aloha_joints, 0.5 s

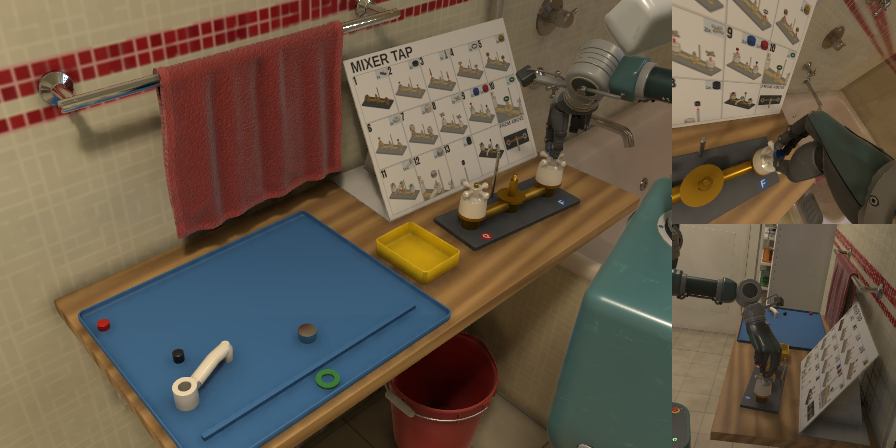R joints 97 107 -100 101 -126 69 -114, 353 -644 111, 0 0 -100, 42 -91 0, 8, tips 14 34 124, 24 57 126, 6 57 126, -10 43 56, -22 42 51. Torso joints 629. Base. Camera 49 486 698, 48 -67 -57, -81 -58 1
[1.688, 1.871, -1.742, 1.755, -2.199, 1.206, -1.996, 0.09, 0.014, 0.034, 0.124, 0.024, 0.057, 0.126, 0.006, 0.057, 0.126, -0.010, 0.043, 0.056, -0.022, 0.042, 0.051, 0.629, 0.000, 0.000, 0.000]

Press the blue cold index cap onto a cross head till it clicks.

[1.681, 1.868, -1.753, 1.753, -2.203, 1.193, -1.985, 0.00, 0.017, 0.056, 0.116, 0.021, 0.043, 0.121, 0.006, 0.048, 0.121, -0.010, 0.043, 0.056, -0.021, 0.042, 0.051, 0.629, 0.000, 0.000, 0.000]
